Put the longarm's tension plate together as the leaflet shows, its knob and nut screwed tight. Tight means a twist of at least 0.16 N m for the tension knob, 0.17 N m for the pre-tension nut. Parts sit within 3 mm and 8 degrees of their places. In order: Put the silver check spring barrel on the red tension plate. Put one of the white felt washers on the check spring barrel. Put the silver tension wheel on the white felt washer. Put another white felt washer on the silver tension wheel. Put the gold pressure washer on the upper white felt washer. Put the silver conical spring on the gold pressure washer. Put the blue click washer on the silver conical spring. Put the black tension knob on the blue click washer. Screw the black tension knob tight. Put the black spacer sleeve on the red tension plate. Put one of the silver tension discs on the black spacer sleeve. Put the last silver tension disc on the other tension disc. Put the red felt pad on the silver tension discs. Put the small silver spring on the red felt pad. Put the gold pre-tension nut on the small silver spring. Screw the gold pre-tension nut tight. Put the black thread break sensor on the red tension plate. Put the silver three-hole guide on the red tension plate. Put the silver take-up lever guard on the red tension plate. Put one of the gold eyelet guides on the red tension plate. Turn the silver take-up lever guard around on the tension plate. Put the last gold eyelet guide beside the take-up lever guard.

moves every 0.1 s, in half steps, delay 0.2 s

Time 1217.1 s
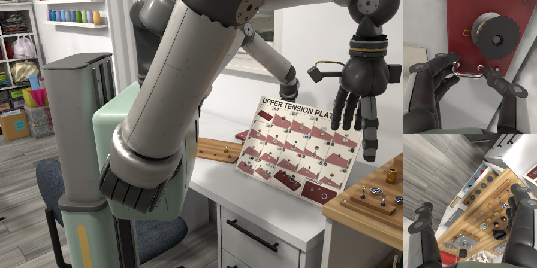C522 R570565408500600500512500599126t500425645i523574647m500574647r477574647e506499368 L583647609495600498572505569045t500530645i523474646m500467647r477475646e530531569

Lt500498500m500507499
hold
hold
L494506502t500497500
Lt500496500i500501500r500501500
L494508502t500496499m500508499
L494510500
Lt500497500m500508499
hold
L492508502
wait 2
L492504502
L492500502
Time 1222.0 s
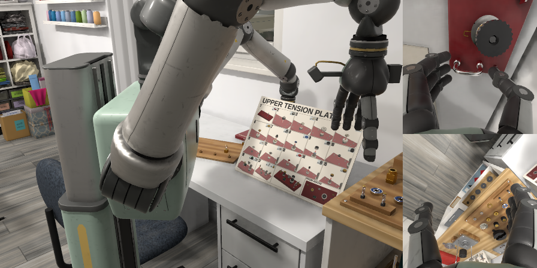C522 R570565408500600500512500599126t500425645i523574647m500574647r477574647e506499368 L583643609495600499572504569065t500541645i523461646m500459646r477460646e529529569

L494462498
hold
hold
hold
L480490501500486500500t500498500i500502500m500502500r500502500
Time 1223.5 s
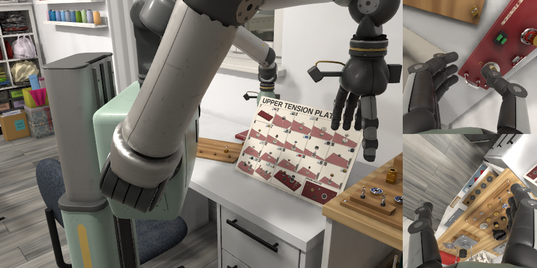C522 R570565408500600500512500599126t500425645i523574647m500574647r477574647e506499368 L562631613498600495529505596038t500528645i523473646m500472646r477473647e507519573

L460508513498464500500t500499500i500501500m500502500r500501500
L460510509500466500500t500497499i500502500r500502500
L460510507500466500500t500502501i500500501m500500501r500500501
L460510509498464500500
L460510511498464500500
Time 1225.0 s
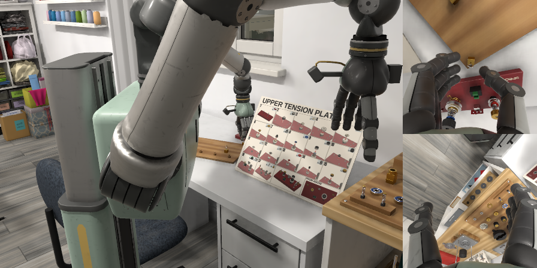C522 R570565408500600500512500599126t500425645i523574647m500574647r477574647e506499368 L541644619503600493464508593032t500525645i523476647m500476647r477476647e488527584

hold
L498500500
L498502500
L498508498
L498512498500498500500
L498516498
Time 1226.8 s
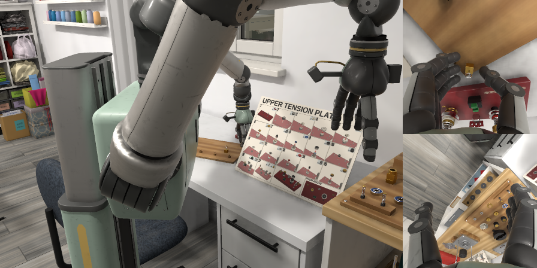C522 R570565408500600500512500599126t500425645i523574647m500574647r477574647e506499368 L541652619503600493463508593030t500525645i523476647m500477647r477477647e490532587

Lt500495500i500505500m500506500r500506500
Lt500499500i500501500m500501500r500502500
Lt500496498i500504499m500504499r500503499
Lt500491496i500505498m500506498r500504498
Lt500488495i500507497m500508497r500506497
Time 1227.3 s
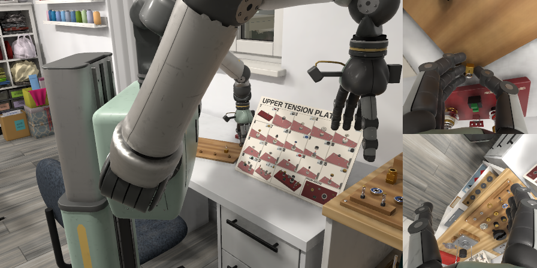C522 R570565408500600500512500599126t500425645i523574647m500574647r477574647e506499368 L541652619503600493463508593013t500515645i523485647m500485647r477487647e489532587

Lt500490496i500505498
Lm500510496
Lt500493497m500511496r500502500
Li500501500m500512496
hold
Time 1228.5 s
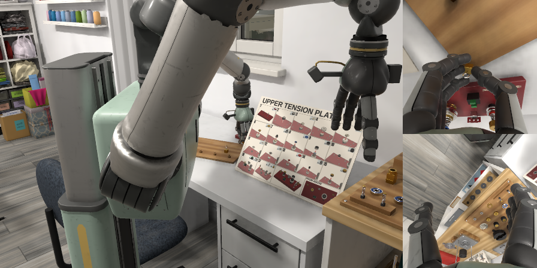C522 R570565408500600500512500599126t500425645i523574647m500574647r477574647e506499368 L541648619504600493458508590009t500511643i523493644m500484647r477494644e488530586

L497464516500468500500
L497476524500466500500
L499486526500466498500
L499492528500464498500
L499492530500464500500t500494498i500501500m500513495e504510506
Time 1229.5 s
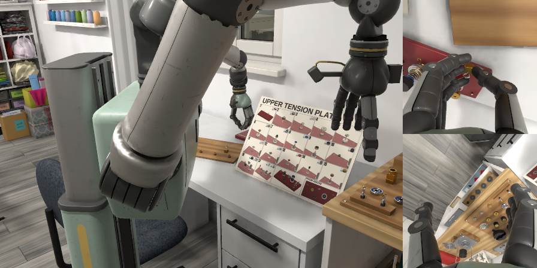C522 R570565408500600500512500599126t500425645i523574647m500574647r477574647e506499368 L541637631508600496414509551009t500512644i523494644m500485647r477494644e483530586

L497490530502466500500t500494498m500512496
L499488528500464498500i500499500
L499490528500464498500i500499501
L501494528500464498500t500494498m500511496
L505496526500464500500r500499501
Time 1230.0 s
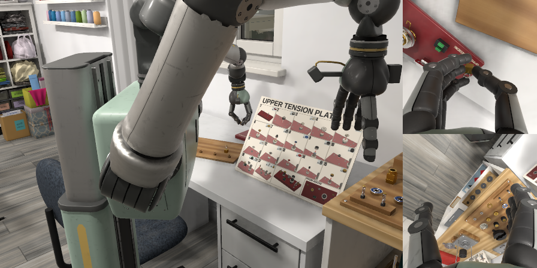C522 R570565408500600500512500599126t500425645i523574647m500574647r477574647e506499368 L541635640510600499402510519009t500512644i523494644m500485647r477494644e483534588

L513498522500466500500t500495498
L517502521502466500500m500510497
L519504519502464498500t500496499i500499500m500509497
L523502519500464498500t500497499r500499500
L523502519500466498500m500508497
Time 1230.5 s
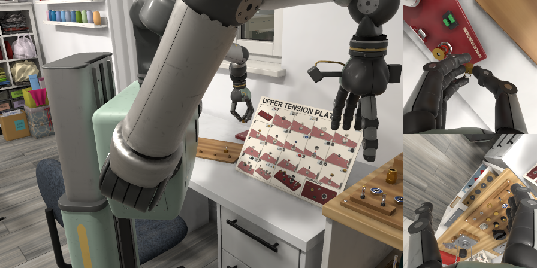C522 R570565408500600500512500599126t500425645i523574647m500574647r477574647e506499368 L544635647510599502402510486010t500513644i523493645m500486647r477493645e487540590

L523504519500464500500t500497499i500499500
L521502521502464500500
L521502521502466498500
L521504519500466498500m500508497
L517512515500470498500
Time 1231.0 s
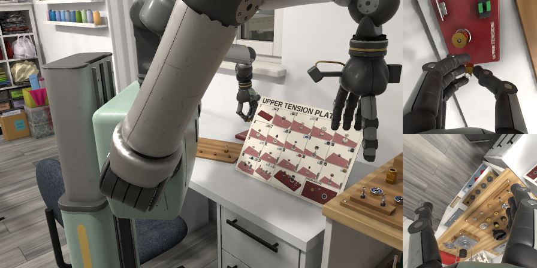C522 R570565408500600500512500599126t500425645i523574647m500574647r477574647e506499368 L551636653509599506412511454010t500513645i523491645m500486647r477492645e495546592

L514520512500476500500
L508526508
L502532504
L500528500502500498500
L500518500
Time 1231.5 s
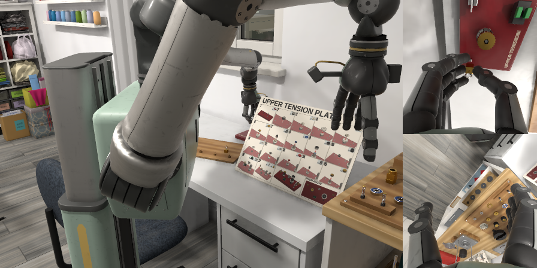C522 R570565408500600500512500599126t500425645i523574647m500574647r477574647e506499368 L555641658508599508426511434010t500514645i523491645m500486647r477492645e504553592

hold
L498500498
hold
hold
hold
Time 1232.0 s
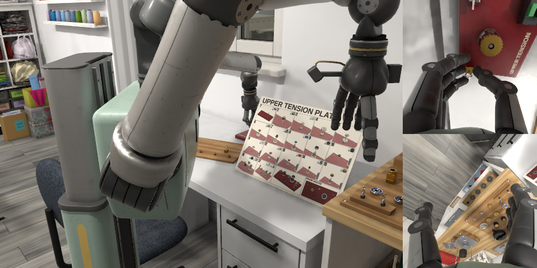C522 R570565408500600500512500599126t500425645i523574647m500574647r477574647e506499368 L556646658509599508426512434010t500514645i523491645m500486647r477492645e505555593

hold
L496496496
hold
hold
L496498496
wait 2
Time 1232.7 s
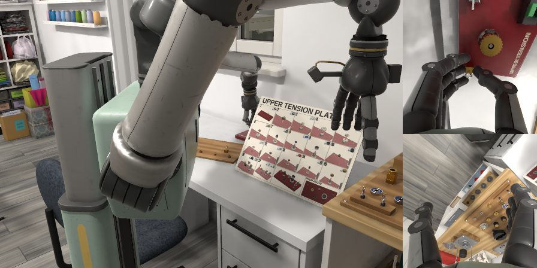C522 R570565408500600500512500599126t500425645i523574647m500574647r477574647e506499368 L556646658509599508426512434010t500514645i523491645m500486647r477492645e504555593

L496498496498500500500
L496500496498500502500
L496502498
L498504498498498502500
L496502498
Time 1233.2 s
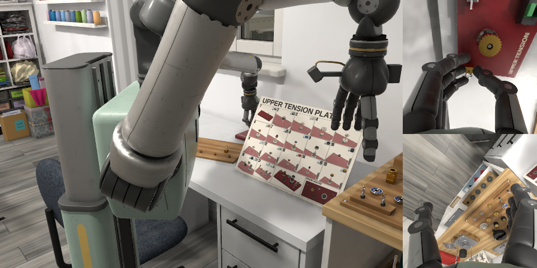C522 R570565408500600500512500599126t500425645i523574647m500574647r477574647e506499368 L556646658508599507426511434010t500514645i523491645m500486647r477492645e505556593

L496500498500500502500
L496500498
L496500498500500500500
L496502498
L496502498
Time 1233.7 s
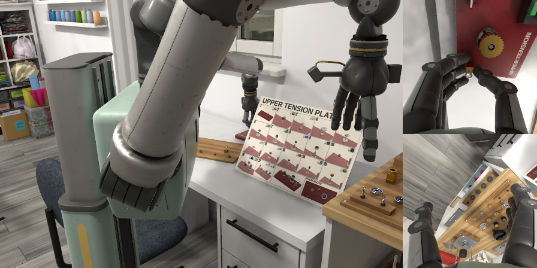C522 R570565408500600500512500599126t500425645i523574647m500574647r477574647e506499368 L555648658506600507426509433010t500514645i523491645m500486647r477492645e508556592

L496502496
L498502496
L498502496
hold
hold
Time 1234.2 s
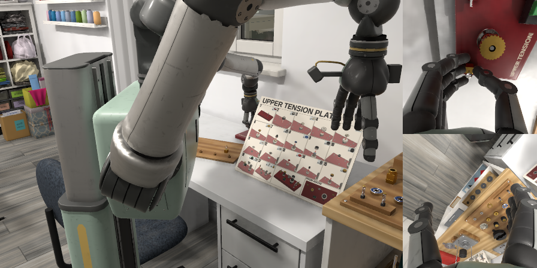C522 R570565408500600500512500599126t500425645i523574647m500574647r477574647e506499368 L555649658506600506426509433010t500514645i523491645m500486647r477492645e508557592

L496500496
L496502496
L498502498
L498502498
L498502496t500496498
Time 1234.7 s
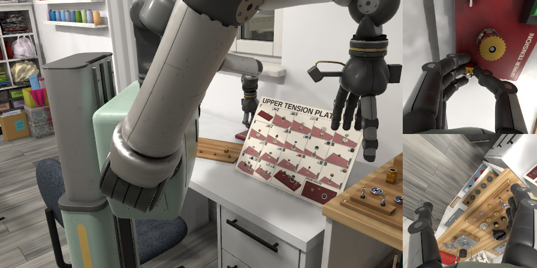C522 R570565408500600500512500599126t500425645i523574647m500574647r477574647e506499368 L556649658506600506426509433010t500514645i523491645m500486647r477492645e508557592

L498502496
hold
Lt500494498i500501500m500509497r500501500
Lt500493498i500502500m500510497r500502500
Lt500492497m500510496r500502499
hold
Lt500494498m500509497r500499500
L498498496t500495499i500499500
L498496498t500496499m500508497
L498496498
L498494496t500496499
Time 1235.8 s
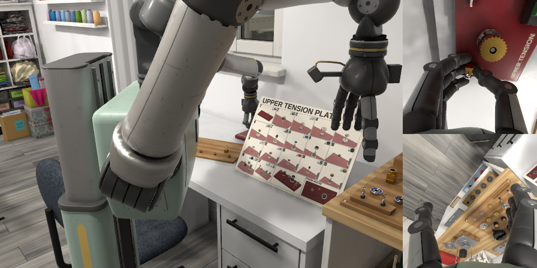C522 R570565408500600500512500599126t500425645i523574647m500574647r477574647e506499368 L556650658506600506426509433009t500513644i523493645m500486647r477493645e508557592

Lt500497499i500499501m500507498r500499501
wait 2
Lt500498499i500499500m500507498r500499500
Lm500505498
Lt500499500m500502499
Lt500499500m500499500
Lt500501500
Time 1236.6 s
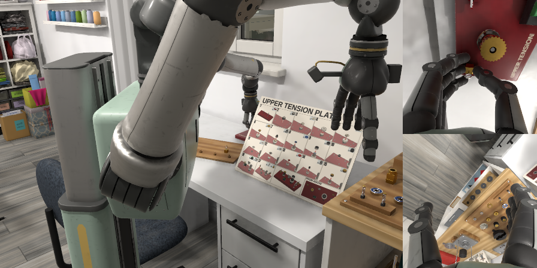C522 R570565408500600500512500599126t500425645i523574647m500574647r477574647e506499368 L556649658506600506426509433012t500514645i523490646m500485647r477491646e508557592

Li500499500m500499500r500499500
Lt500501500i500498500m500499500r500498500
Lt500503500i500497500m500498500r500497500
Lt500506500i500493501m500495500r500493501
Lt500508500i500490501m500493500r500490501
Lm500495500r500491501
Lm500498499
Li500497500
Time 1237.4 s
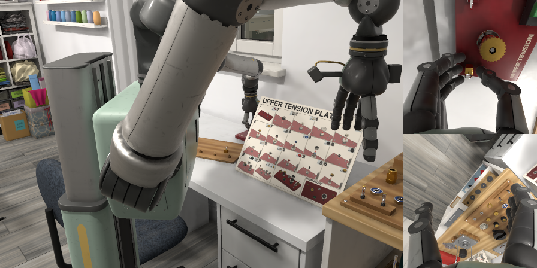C522 R570565408500600500512500599126t500425645i523574647m500574647r477574647e506499368 L556649658506600506426509433025t500521645i523482647m500479647r477482646e508557592

hold
hold
L496490498r500499500
L494480498t500504500i500496500m500497500r500496500
L494466496t500507500i500493500m500493500r500492500
L494456494t500510500i500490500m500490500r500490500
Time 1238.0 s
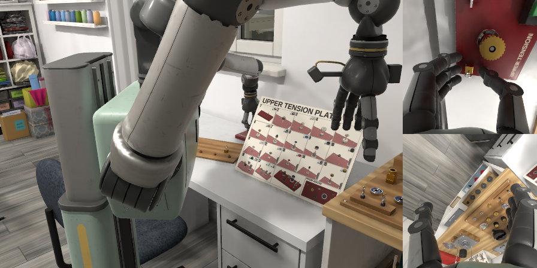C522 R570565408500600500512500599126t500425645i523574647m500574647r477574647e506499368 L556648658506600506426509433028t500523645i523478647m500478646r477478647e508557592

L496442496t500512500i500489500m500489500r500489500
L498434494t500512500i500489500m500488500r500489500
L503434484t500510500i500491500m500490500r500490500
L511444470m500494500e502460486
L520460453498500502500e498462488
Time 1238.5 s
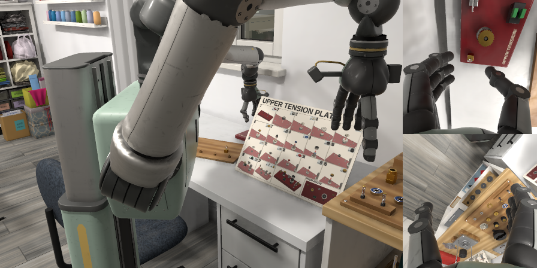C522 R570565408500600500512500599126t500425645i523574647m500574647r477574647e506499368 L555635658507600507426509433056t500537645i523464647m500463647r477464647e507551591

L528476437e494472492
L534488427498500502500
L535496423
L539494421498500502500
L539494421
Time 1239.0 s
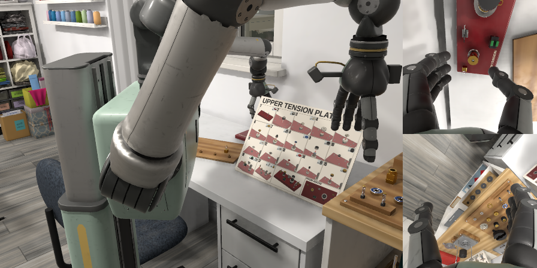C522 R570565408500600500512500599126t500425645i523574647m500574647r477574647e506500368 L563627643505600506426507433065t500542645i523460647m500460647r477459647e504542588

L539496421496500500500
L539496423496500500500
L537496423498500502500
L537498425498502502500
L534508435
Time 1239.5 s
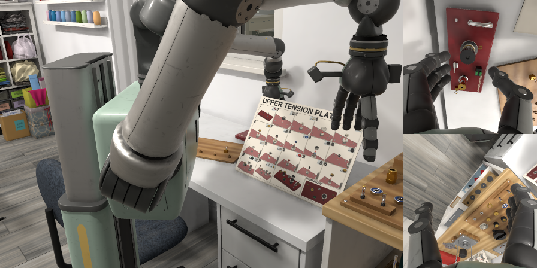C522 R570565408500600500512500599126t500425645i523574647m500574647r477574647e506499368 L574627622504600504426505433065t500542645i523460647m500460646r477459647e505539587

L526522449498500500500
L515538469
L505550484
L500550494
L498542498
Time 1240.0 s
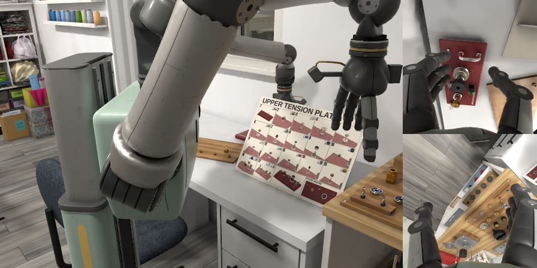C522 R570565408500600500512500599126t500425645i523574647m500574647r477574647e506499368 L582633608502600503425503433065t500542645i523460647m500460646r477459647e510540586

L498530498
L498516498
L498506498
hold
hold
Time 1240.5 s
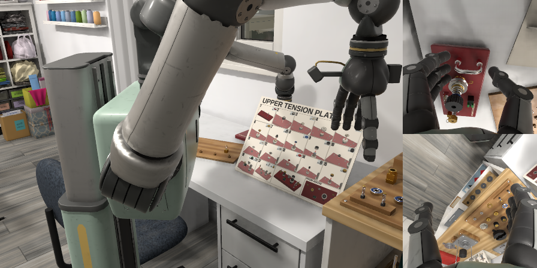C522 R570565408500600500512500599126t500425645i523574647m500574647r477574647e506499368 L582642608502600503425504433065t500542645i523460647m500460646r477459647e511545587

L496500500
L498504500
L498508500
L498510500
L496510500
L496506500
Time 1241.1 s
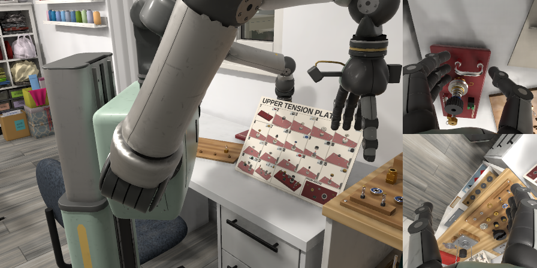C522 R570565408500600500512500599126t500425645i523574647m500574647r477574647e506499368 L582644608503600503425504433065t500542645i523460647m500460646r477459647e512546588

hold
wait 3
Lt500499500i500502500m500502500r500502500
Lt500495500i500505500m500505500r500505500
Lt500492500i500508500m500509500r500508500
Lt500489500i500510500m500511500r500510500
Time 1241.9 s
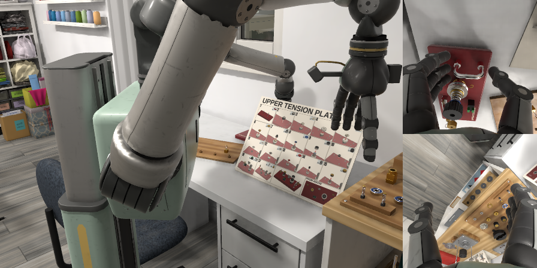C522 R570565408500600500512500599126t500425645i523574647m500574647r477574647e506499368 L582646608502600503425504433065t500542645i523460647m500460647r477459647e512547588

Lt500495500i500505500m500505500r500505500
Lt500495500i500505500m500499500r500506500
Lt500494498i500502499m500503499r500503499
Lt500485496i500507498m500509498r500507498
Lt500479493i500510497m500514497r500509497
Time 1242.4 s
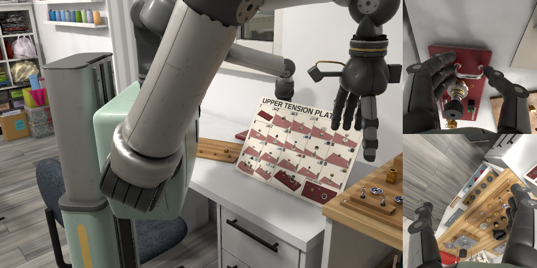C522 R570565408500600500512500599126t500425645i523574647m500574647r477574647e506499368 L582646608503600503425504433049t500533646i523469647m500467647r477469647e512547588

Lt500483495i500507499m500513498r500506499
Lt500485496i500505499m500514498r500505499
Lt500490498i500501500m500513498r500501500
Lt500494499i500498501m500512499r500498501
Lt500497500i500496502m500510499r500496502
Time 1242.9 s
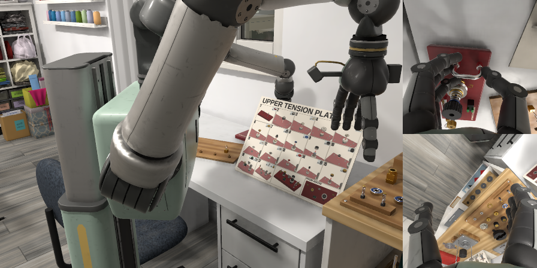C522 R570565408500600500512500599126t500425645i523574647m500574647r477574647e506499368 L581646608502600503425503433045t500527644i523479645m500465647r477478645e512547588

Lt500498500i500496501m500509499r500496501
Lt500499500i500496501m500507499r500496501
L498494500
L498490500t500499499i500497500
L498482498
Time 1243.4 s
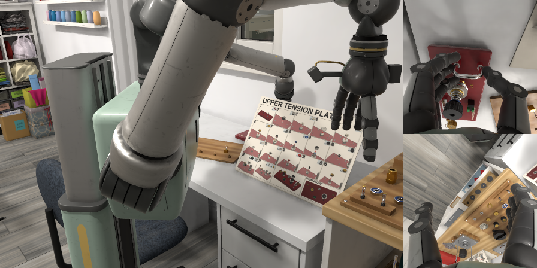C522 R570565408500600500512500599126t500425645i523574647m500574647r477574647e506499368 L582646608503600503425504433047t500530645i523475646m500466647r477475646e512547588

L498476496t500496499i500499500m500507499
L502472496t500492499i500502500m500508499r500501500
L508472494t500488498i500504499m500509498r500503499
L516476487t500488497i500505499m500510498r500504499
L522482485t500491498i500503499m500510498
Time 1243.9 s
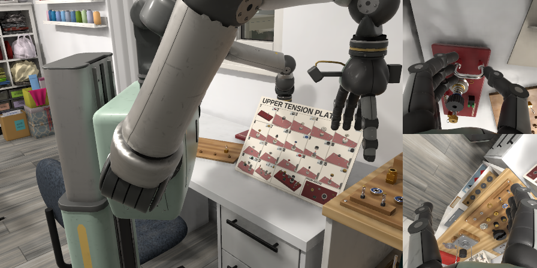C522 R570565408500600500512500599126t500425645i523574647m500574647r477574647e506499368 L582641608503600503425504433046t500531645i523473646m500467647r477473647e512545587

L522488485t500495499i500500501m500510499r500499500
L518488489t500497500i500498501m500509499
L512490492t500498500i500497501m500508499r500497501
L508492494500502500500t500498500
L502496496500512500500t500498499i500498500m500507499r500498500
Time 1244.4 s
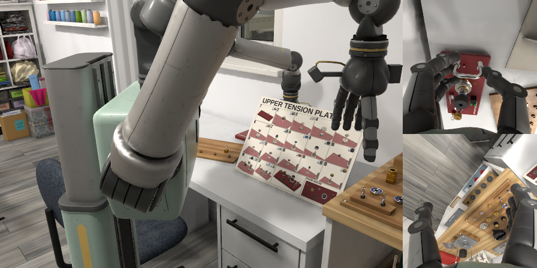C522 R570565408500600500512500599126t500425645i523574647m500574647r477574647e506499368 L588637605502600503425504433046t500529645i523476646m500466647r477475646e517542584

L498498498500524500500m500506499
L496498498500540500500t500498499e506486490
L498496498502556500500t500496499m500507499e510482488
L498496498502574502500t500493499i500502500m500509499r500502500e510482486
L498496498502586502500t500490498i500503499m500510498r500503500e511480484
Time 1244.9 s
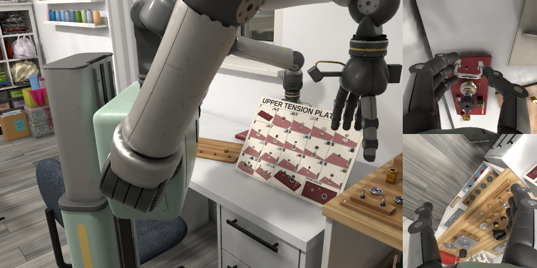C522 R570565408500600500512500599126t500425645i523574647m500574647r477574647e506500368 L589637605503600502415503448047t500531645i523474646m500467647r477473646e518540582

L496498500504592502500
L496498498502594502500t500492499m500508499r500501500
L498496498502594502500t500495499i500499500r500499500
L500496500502592502500t500497500i500498501m500507499
L498496498502594502500t500498500r500498501
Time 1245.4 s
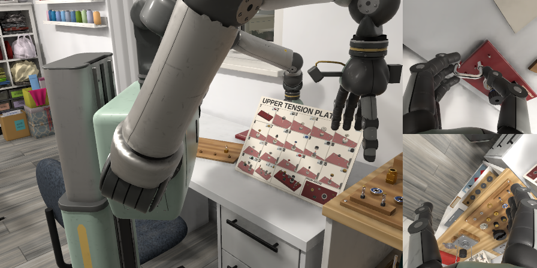C522 R570565408500600500512500599126t500425645i523574647m500574647r477574647e506499368 L589637605502600502403502525046t500530645i523476645m500466647r477475646e520534578

L498496498504594502500i500498501m500507499
L496496498504592502500t500498499m500506499r500498500
L496498498502592502500e517480475
L498498498502592502500t500498499i500499500e519482473
L498498498502594502500e519484473
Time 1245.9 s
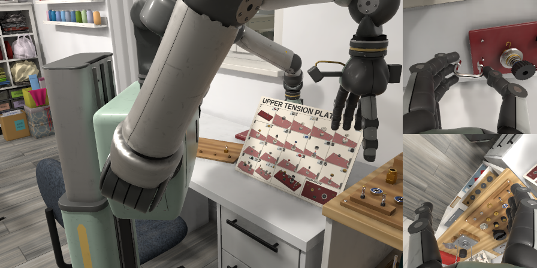C522 R570565408500600500512500599126t500425645i523574647m500574647r477574647e506499368 L589637605502600503457498591047t500531646i523474647m500467647r477473647e523529573

L498496498502594502500t500494499i500501500m500507499r500501500e513492484
L498496498502590502500t500492498i500502499m500508498r500502499e510498492
L498498498502578500500t500491498i500503499m500509498r500503499e504502498
L498498500502564500500t500493499m500508499r500502500e504502498
L498496498502548500500i500501500e504504500
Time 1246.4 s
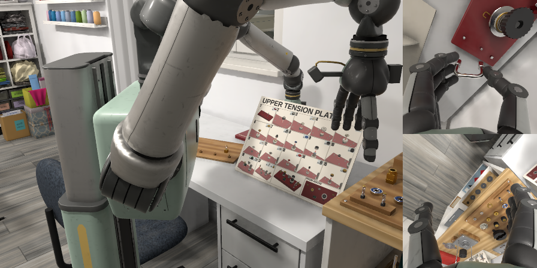C522 R570565408500600500512500599126t500425645i523574647m500574647r477574647e506499368 L589637605502600502542497591046t500531645i523474646m500467647r477473646e526525567

L498496498500532500500t500495499m500508499e502506504
L494498500500516502500t500496499i500499500r500499500e502506506
L490498504500506502500t500498499i500498500m500507498r500498500
L486500506498500502500t500498500m500507499
L482502511496500502500m500506499
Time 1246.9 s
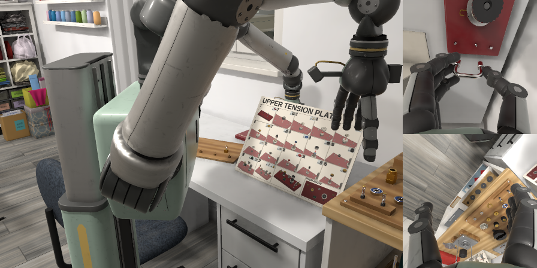C522 R570565408500600500512500599126t500425645i523574647m500574647r477574647e506499368 L589637605502600502574497567046t500530645i523476646m500466647r477475646e526525568

L476504515496500504500t500494499m500508499r500501500
L472506515494500506500t500491498i500502500m500509499r500502500
L478510511
L486512506498500502500t500493499m500508499
L494510502t500495499i500499500r500499500
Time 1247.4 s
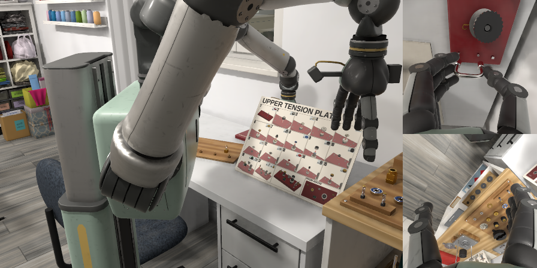C522 R570565408500600500512500599126t500425645i523574647m500574647r477574647e506499368 L584639608499600498575502566046t500531645i523474646m500467647r477474646e525527570

L498506498t500497499m500507498
L500502498t500498499r500498500
L498500498i500498501m500506499
Lt500496499i500499500m500507499
Lt500492499i500501500m500508499r500502500
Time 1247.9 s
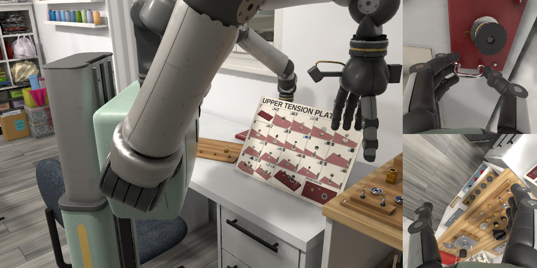C522 R570565408500600500512500599126t500425645i523574647m500574647r477574647e506499368 L582642609498600497575503566046t500531645i523475646m500467647r477474646e526528571

Lt500489498i500503499m500510498r500503499
L498498498502498500500
L498500496t500492499m500509499r500501500
L498500496t500495499i500499500m500509499r500499501
L498500496502498500500t500497500m500508499r500498501
L498500498t500498500i500498501m500508499
